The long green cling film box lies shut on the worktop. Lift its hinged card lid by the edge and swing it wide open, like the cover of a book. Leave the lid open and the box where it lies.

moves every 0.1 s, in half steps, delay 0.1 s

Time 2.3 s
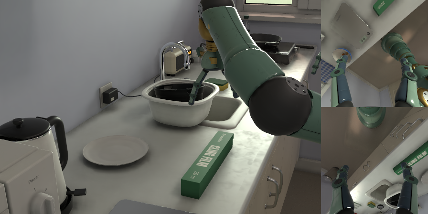C522 R606575498500600500406500466083t500451596i500549597e663559495 L526572442500600500594500534083t500550596i500451597e543556388

R504498498 L504498498
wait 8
L506502502501502503500t500499500i500501500
L515516521503512509500t500491499i500511497e505488503
L525534542505522518500t500488496i500512496e507478507
L532544554505528522500t500488494i500512493e505480515
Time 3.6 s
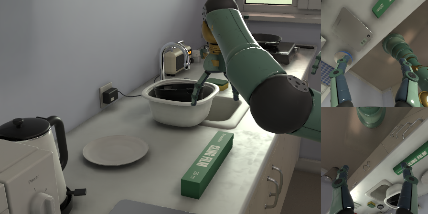C522 R606575497500600500406500466083t500451596i500549597e663559495 L528576447493600502596506526071t500542596i500460596e544554388

L532546557506530523500t500491492i500512490
L531548558506530523500t500491493i500508494
L531548558506530523500t500489498i500514500
L530548557508532524500t500500499i500501498
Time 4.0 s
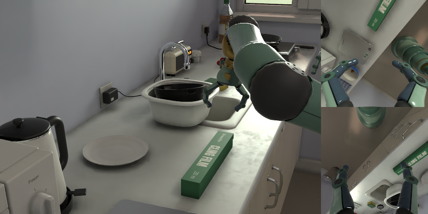C522 R606575498500600500406500466083t500451596i500549597e663559495 L533586459479598508598520507049t500531588i500471588e544552392

L528550556508532524500t500501498i500501497
L528550556506530523500t500503497
L527550558506530523500t500499496
L527550558508530524500t500498498
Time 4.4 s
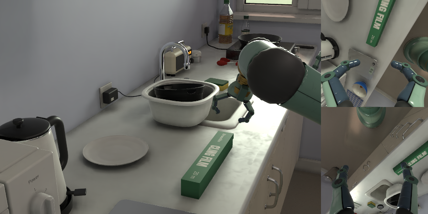C522 R606575498500600500406500466083t500451596i500549597e663559495 L539598474464591521590539484046t500530586i500473585e545547403

L525552557508530524500t500497500i500503499
L524554556506530523500t500498500i500500499
L522554555506532523500i500499500
L517556554506532523500
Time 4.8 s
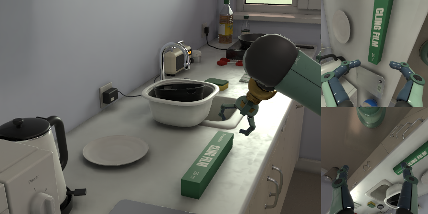C522 R606575498500600500406500466083t500451596i500549597e663559495 L543609485456584532578554469042t500528585i500474585e546546414

L515558555506530523500e502532568
L511560553508530524500e496548562
L505560548508530524500e496550554
L494560542506530523500e498546547
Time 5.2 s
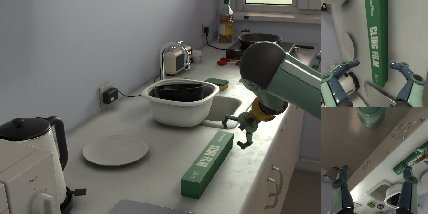C522 R606575498500600500406500466083t500451596i500549597e663559495 L545623499451572549556569455044t500528585i500473585e546555430

L487556532506526520500
L492534516504516512500
L498508503
L501498498
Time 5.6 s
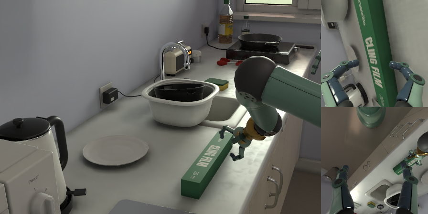C522 R606575498500600500406500466083t500451596i500549597e663559495 L543631503451566557543575450044t500528585i500473585e546561435

hold
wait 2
L504496498
L504494498
hold
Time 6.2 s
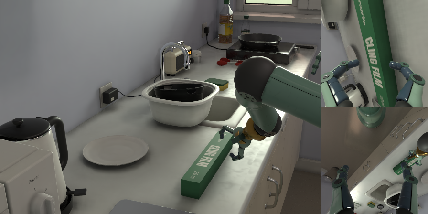C522 R606575498500600500406500466083t500451596i500549597e663559495 L543631503451566557543575450044t500528585i500473585e546561435

hold
hold
L491518503511502512500
L478536508520502520500
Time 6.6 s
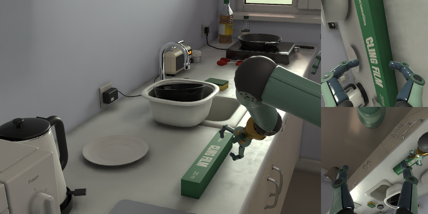C522 R606575497500600500406500466083t500451596i500549597e663559495 L542632504449562559540578452044t500528585i500473585e546563435

L477534506521500519500
L482522505516500513500e502532518
L487512506e505516515
L491502506503500502500e505502510
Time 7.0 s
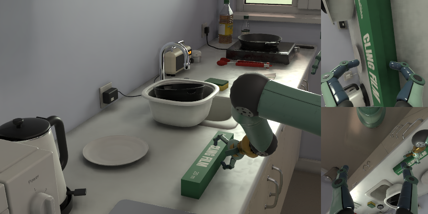C522 R606575498500600500406500466083t500451596i500549597e663559495 L538638505444551565533586461044t500528585i500473585e545569437

L494496501
L497490501
L500486500
L501486498
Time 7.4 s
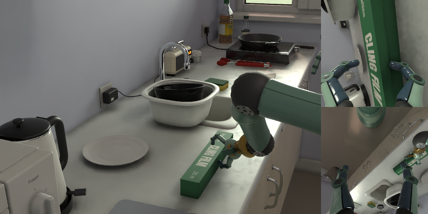C522 R606575498500600500406500466083t500451596i500549597e663559495 L536637506443550566532587462044t500528585i500473585e545569438

L501484498
L501484498
L503482499
L503480499
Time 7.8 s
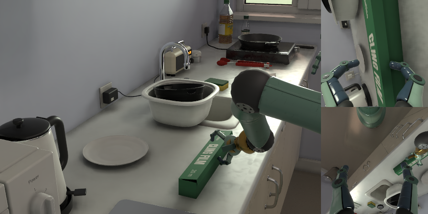C522 R606575498500600500406500466083t500451596i500549597e663559495 L536634506443550566532587462044t500528585i500473585e545567437

L501476498
L500472500
L497472501
L496474502
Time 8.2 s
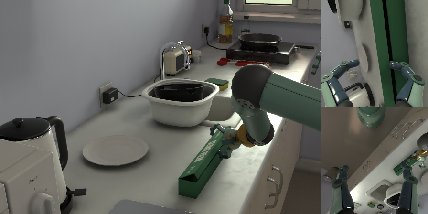C522 R606575498500600500406500466083t500451596i500549597e663559495 L535629507443550566532587462044t500528585i500473585e545564435

L497482501
hold
hold
hold
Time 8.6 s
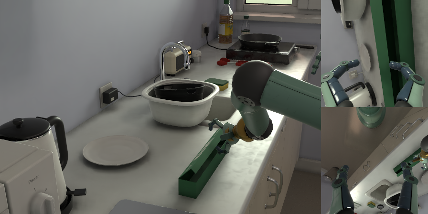C522 R606575498500600500406500466083t500451596i500549597e663559495 L534627507443550566532587462044t500528585i500473585e545562434

Lt500505504i500489508
Lt500510509i500489509
Lt500510508
hold
hold
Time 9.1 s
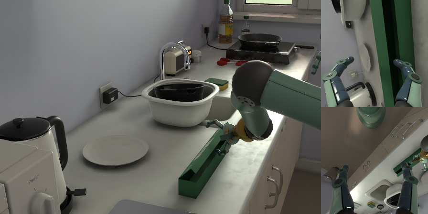C522 R606575498500600500406500466083t500451596i500549597e663559495 L534627507443550566532587462065t500538593i500462594e545563434

hold
hold
hold
L500498500
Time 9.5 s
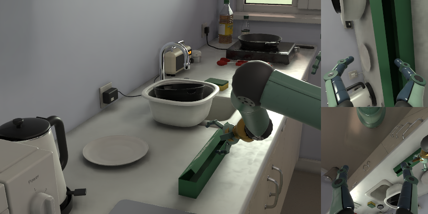C522 R606575498500600500406500466083t500451596i500549597e663559495 L535627507443550566532587462065t500538593i500462594e545563434

L492496502
L488488504
L487476506
L487468506
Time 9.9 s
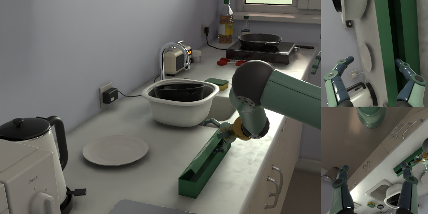C522 R606575498500600500406500466083t500451596i500549597e663559495 L532625508443550566532587462066t500538593i500462594e545562433

L486470507
L483476508
L479480510
L476484511
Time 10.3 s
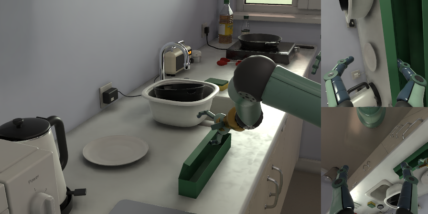C522 R606575498500600500406500466083t500451596i500549597e663559495 L528620510443550566532587462066t500538593i500462594e545560432

L476488511
L476494511
L476500511
L476504511
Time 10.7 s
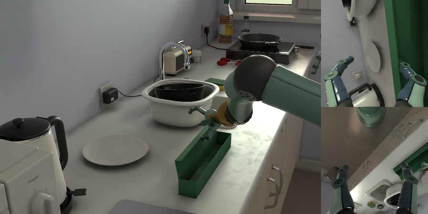C522 R606575498500600500406500466083t500451596i500549597e663559495 L521619513443550566532587462066t500538593i500462594e545560433

L477510509
L482512510
L488514507
L497506501
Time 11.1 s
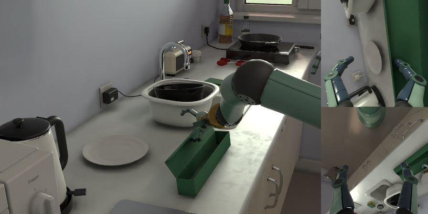C522 R606575498500600500406500466083t500451596i500549597e663559495 L517621515443550566532587462066t500538593i500462594e545562435

L509492494
L512486493
hold
L504496498
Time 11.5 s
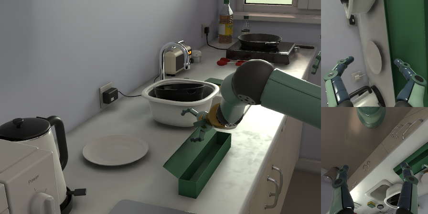C522 R606575498500600500406500466083t500451596i500549597e663559495 L518620515443550566532587462066t500538593i500462594e545562434

R503500499
hold
L515482491497500498500t500508503i500489503
L536454481493500493500t500511503
L554434475489500491500e510448473
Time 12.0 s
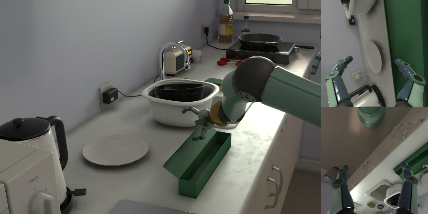C522 R606575498500600500406500466083t500451596i500549597e663559495 L521616513445553564535585460081t500545596i500453596e546557432

L562428471488500490500e507456467
L558436473488500490500e505466470
L547448478489500491500e502478478
L533464486493500496500e500490488
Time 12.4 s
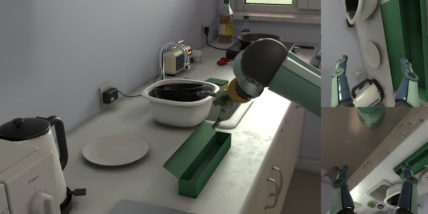C522 R606575498500600500406500466083t500451596i500549597e663559495 L532604508449561560540579453083t500550596i500450597e547551426

hold
L507494497
hold
hold
L501498498500500500500
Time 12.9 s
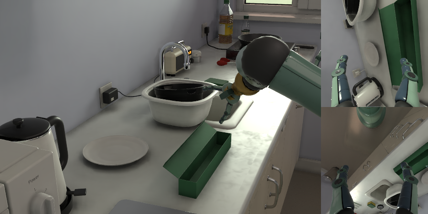C522 R606575498500600500406500466083t500451596i500549597e663559495 L535601507449563559541578452083t500550596i500451597e547549424

hold
hold
hold
hold
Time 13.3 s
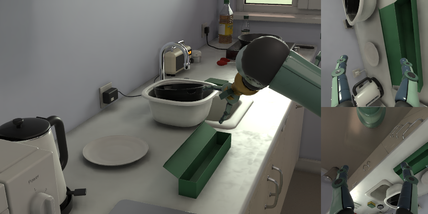C522 R606575498500600500406500466083t500451596i500549597e663559495 L534601507449563559541578452083t500550596i500451597e547549424

hold
hold
hold
hold
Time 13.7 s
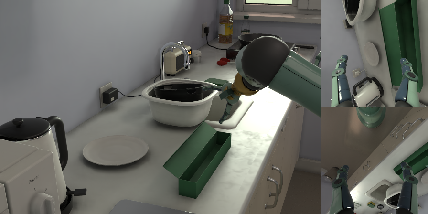C522 R606575498500600500406500466083t500451596i500549597e663559495 L534601507449563559541578452083t500550596i500451597e547549424

hold
